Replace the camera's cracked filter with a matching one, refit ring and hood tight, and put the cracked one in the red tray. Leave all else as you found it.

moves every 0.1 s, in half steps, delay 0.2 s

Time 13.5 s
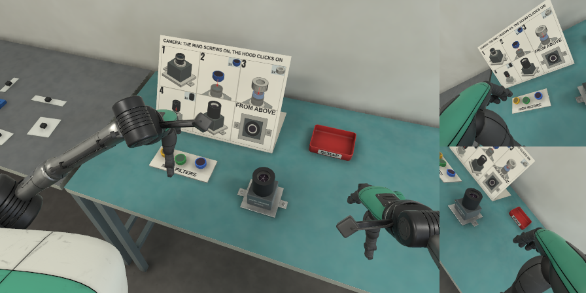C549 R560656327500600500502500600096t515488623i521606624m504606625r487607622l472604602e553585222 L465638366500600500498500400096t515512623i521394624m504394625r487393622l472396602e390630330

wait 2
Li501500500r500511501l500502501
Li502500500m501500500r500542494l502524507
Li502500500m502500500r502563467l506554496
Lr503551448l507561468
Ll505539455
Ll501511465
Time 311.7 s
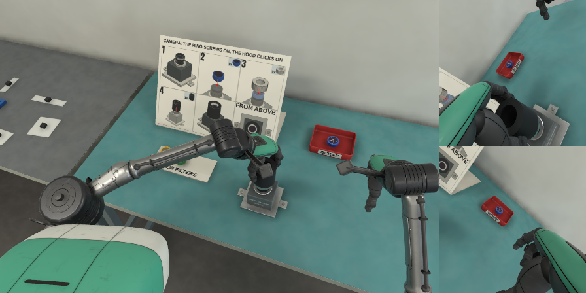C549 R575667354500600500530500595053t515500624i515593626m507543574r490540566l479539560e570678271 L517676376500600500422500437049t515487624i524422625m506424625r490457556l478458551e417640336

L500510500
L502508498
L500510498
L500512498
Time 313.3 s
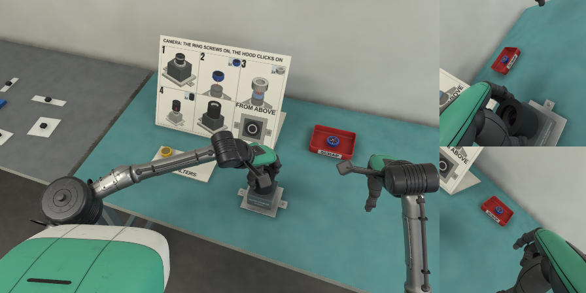C549 R575667354500600500530500595053t515500624i515593626m507543574r490540566l479539560e570678271 L516684376500600500422500437049t515487624i524422625m506424625r490457556l478458551e415643337

L500506500
hold
L500502500
hold
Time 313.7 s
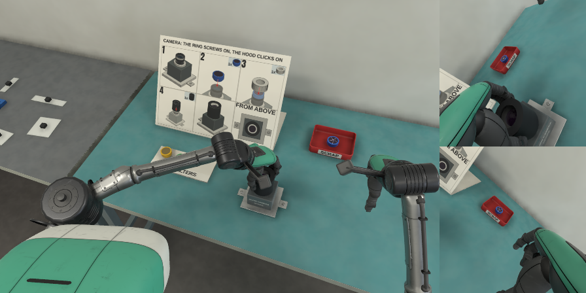C549 R575667354500600500530500595053t515500624i515593626m507543574r490540566l479539560e570678271 L516685376500600500422500437049t515487624i524422625m506424625r490457556l478458551e415643337

hold
L500500500
L500502498
hold
L500504498
hold
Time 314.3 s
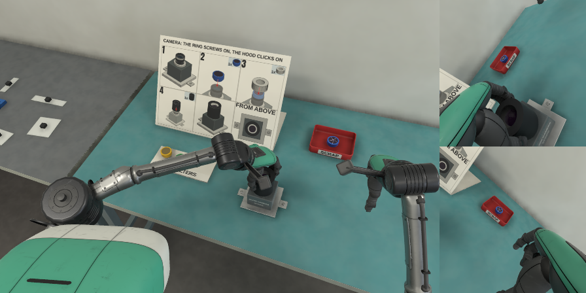C549 R575667354500600500530500595053t515500624i515593626m507543574r490540566l479539560e570678271 L516685376500600500422500437049t515487624i524422625m506424625r490457556l478458551e415643337

L500504498
L500504498
L500506498
hold
L500508500
hold
L500510498
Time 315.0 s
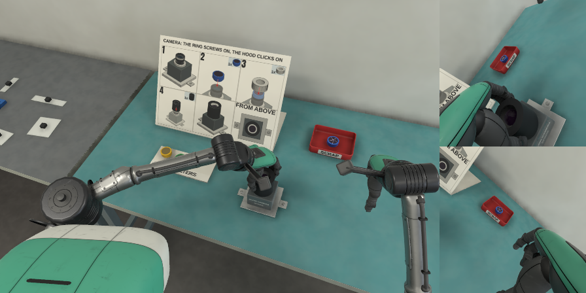C549 R575667354500600500530500595053t515500624i515593626m507543574r490540566l479539560e570678271 L516686376501600501422501437049t515487624i524422625m506424625r490457556l478458551e415643337

hold
L500510500
L502512500
L500514500
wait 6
L500512500
L500510498
L500508500
L502506500
hold
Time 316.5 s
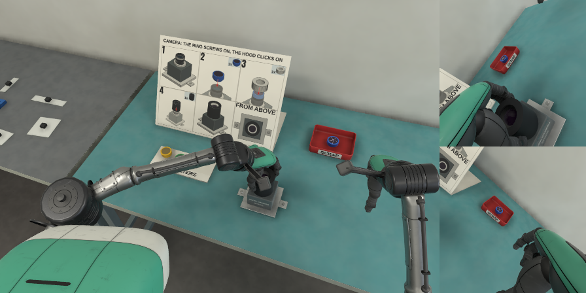C549 R575667354500600500530500595053t515500624i515593626m507543574r490540566l479539560e570678271 L516686376501600500422501437049t515487624i524422625m506424625r490457556l478458551e415644338

L502504500
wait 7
L502502500
hold
L502500500
hold
hold
L500498500
hold
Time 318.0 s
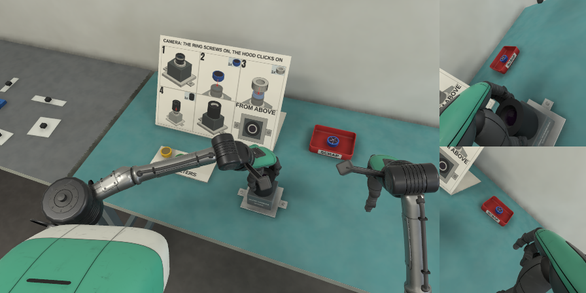C549 R575667354500600500530500595053t515500624i515593626m507543574r490540566l479539560e570678271 L517686376500600500422500437049t515487624i524422625m506424625r490457556l478458551e415643337

hold
L500496500
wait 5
L500498500
hold
hold
hold
Lt502473494i499513498m500512496
Lt500495500i500502500m500502500
Lt500501500i500499500m500499500
Lt500501500i500498500m500498500
Lt500501500i500498500m500498500
Lt500501500i500498500m500498500
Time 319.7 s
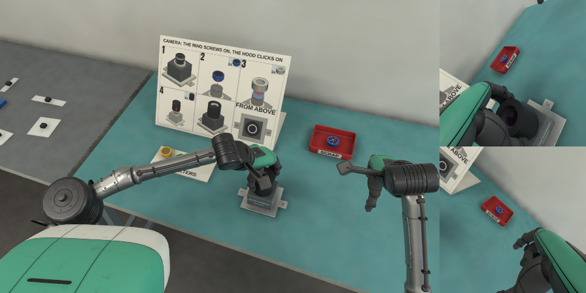C549 R575667354500600500530500595053t515500624i515593626m507543574r490540566l479539560e570678271 L517685376500600500422500437055t515490624i524420625m506421626r490457556l478458551e415643337

L500500498t500506500i500493500m500494500r500502502l500501502
Lt500509500i500488500m500489500r500501504l500501503
Lt500512500i500484500m500485500r500502507l501503504
Lt500513500i499485500m500483500l501501505
Lt500514498i499490499m500483499r500500504
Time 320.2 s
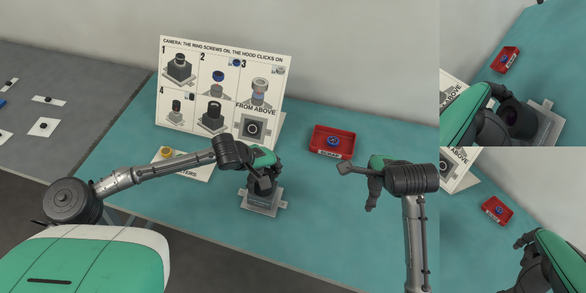C549 R575667354500600500530500595053t515500624i515593626m507543574r490540566l479539560e570678271 L517686376500600500422500437075t515499624i524407626m506410626r490458560l478460554e415643337

Li500493498r500500502l500500503
Lr500500502
Ll500500502
Lr500500502
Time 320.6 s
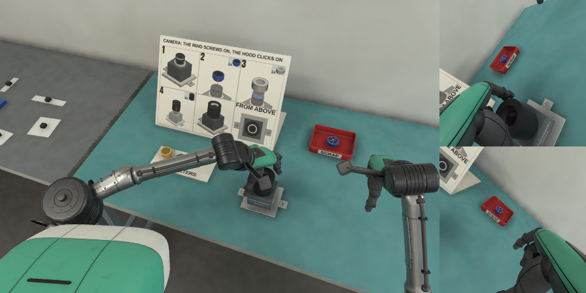C549 R575667354500600500530500595053t515500624i515593626m507543574r490540566l479539560e570678271 L517686376500600500422500437096t515513623i523399626m506394625r490459564l478461558e415643337

Lr500501501
Lt500500501r500501501
hold
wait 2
L500494500
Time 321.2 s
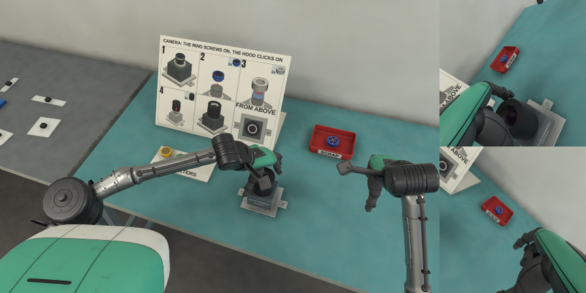C549 R575667354500600500530500595053t515500624i515593626m507543574r490540566l479539560e570678271 L517686376500600500422500437096t515513622i524399626m506394625r490460566l478461559e415643337

L500482500
L500464500
L502448500
L502434498
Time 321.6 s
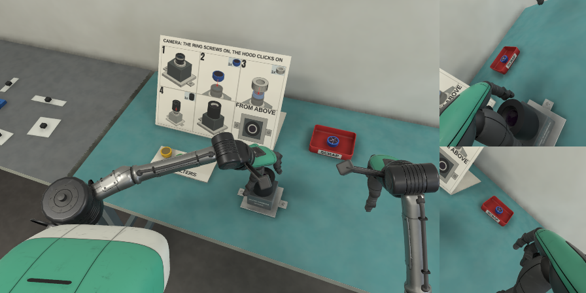C549 R575667354500600500530500595053t515500624i515593626m507543574r490540566l479539560e570678271 L517684376500600500422500437096t515512623i524398626m506394625r490460566l478461559e416642337

L498424498
Re500498500 L484420500500498500500e498450482
L460428498500490500500
L435446497500484500500
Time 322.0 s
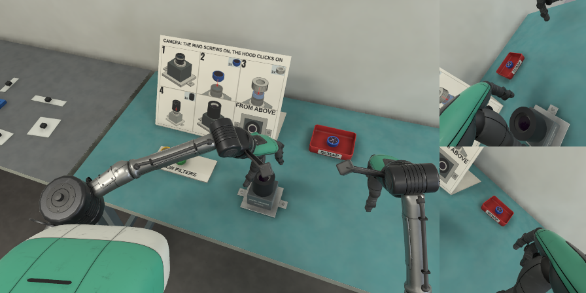C549 R575667354500600500530500595053t515500624i515593626m507543574r490540566l479539560e570678271 L516670376500600500422500437096t515512623i524398626m506394625r490460566l478461559e417636334

L421472496498482500500e425466512
L416490501498482502500
L416498503498480502500
L418502500500480500500
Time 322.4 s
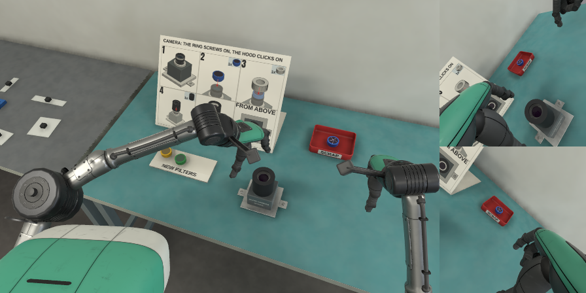C549 R575667354500600500530500595053t515500624i515593626m507543574r490540566l479539560e570678271 L504661375500600500429500430096t515512623i524398626m506394625r490460566l478461559e403628336

L418498500500480500500
L415498499498482502500
L413498497498482502500
L411500495498480502500
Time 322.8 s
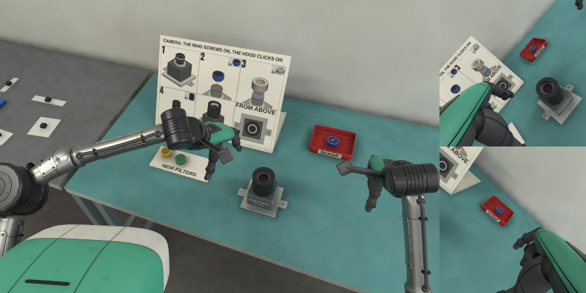C549 R575667354500600500530500595053t515500624i515593626m507543574r490540566l479539560e570678271 L487661376500600500439501420096t515512623i524398626m506394625r490460566l478461559e388626337

L411500495500480500500
L413502495500482500500
L413500497498482502500e431498479
L413498497498480502500
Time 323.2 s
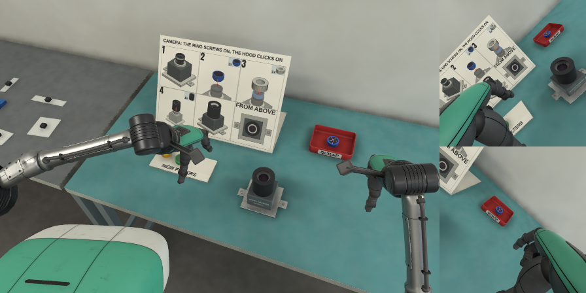C549 R575667354500600500530500595053t515500624i515593626m507543574r490540566l479539560e570678271 L470661375501600500451501413096t515512623i524398626m506394625r490460566l478461559e372626335

L413500499498480502500
L417496496500482500500
L423496496500484502500e445502473
L433496497500486502500
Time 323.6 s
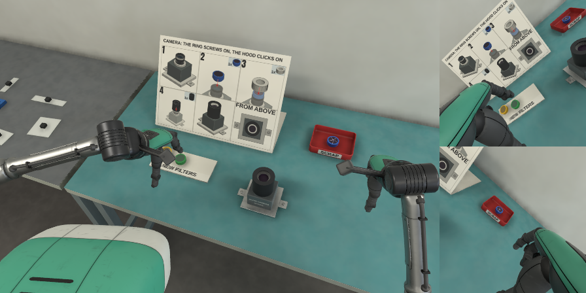C549 R575667354500600500530500595053t515500624i515593626m507543574r490540566l479539560e570678271 L452661375500600500463500407096t515512623i524398626m506394625r490460566l478461559e359627330

L450498499498488502500
L466502500498492500500
L484500500
hold
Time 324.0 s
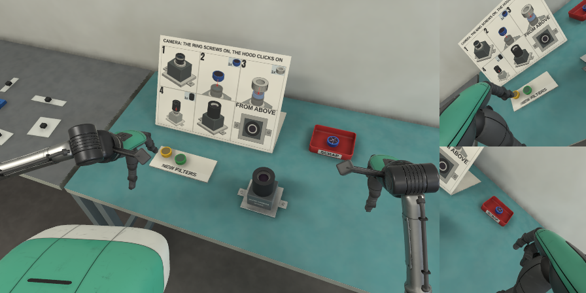C549 R575667354500600500530500595053t515500624i515593626m507543574r490540566l479539560e570678271 L440661374500600500472500404096t515512623i524398626m506394625r490460566l478461559e351628326

hold
L500500500
hold
hold
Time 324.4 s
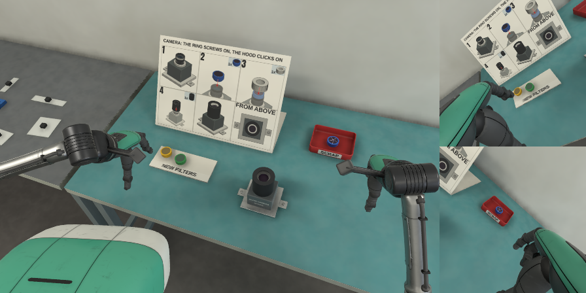C549 R575667354500600500530500595053t515500624i515593626m507543574r490540566l479539560e570678271 L439661374500600500472500404096t515512623i524398626m506394625r490460566l478461559e351628326

hold
hold
hold
hold
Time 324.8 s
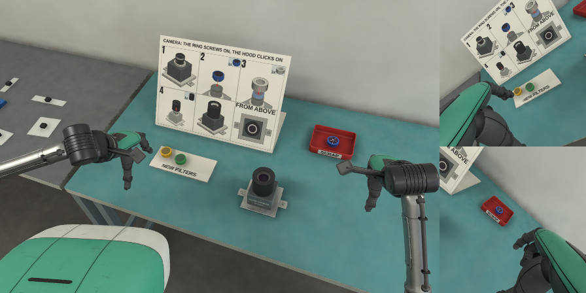C549 R575667354500600500530500595053t515500624i515593626m507543574r490540566l479539560e570678271 L438661374500600500472500404096t515512623i524398626m506394625r490460566l478461559e351628326

hold
hold
hold
hold
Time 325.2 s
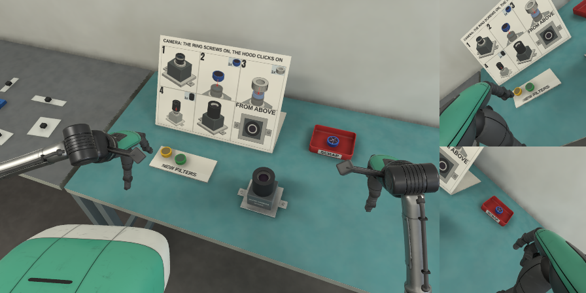C549 R575667354500600500530500595053t515500624i515593626m507543574r490540566l479539560e570678271 L438661374500600500472500404096t515512623i524398625m506394625r490460566l478461559e351628326

done
